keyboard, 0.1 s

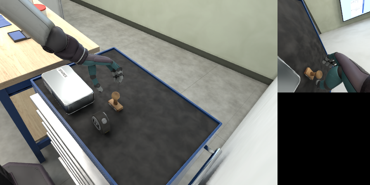R -64 474 506, 40 85 -34, 72 -6 69, 59, tips 15 10 125, 21 84 126, 4 84 125, -12 85 122, -28 86 109. Camera 573, 7 71 70, 99 -10 0

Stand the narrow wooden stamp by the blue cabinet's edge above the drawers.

> d5 f15 s4 q1 x5 thumb 0 -5 0 index 0 2 0 middle 0 1 0
